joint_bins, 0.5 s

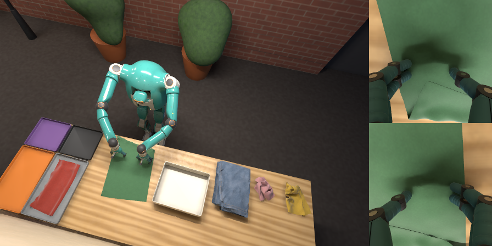R joints 85 21 -84 46 -91 72 -48, 588 -70 818, 5 0 -100, 1 -100 0, 66, tips 0 -42 145, 12 41 146, -12 41 147. L joints 70 30 -56 58 -115 84 -52, 583 155 818, 6 1 -100, 1 -100 -1, 66, tips 0 42 145, 12 -40 147, -12 -42 147. Torso joints 487. Base. Camera 1055 523 2483, -48 -7 -87, -24 97 5

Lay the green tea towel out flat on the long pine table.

126 147 124 173 121 125 156 135 128 128 128 128 128 128 128 128 128 118 140 127 163 127 133 148 134 128 128 128 128 128 128 128 128 128 128 128 128 128
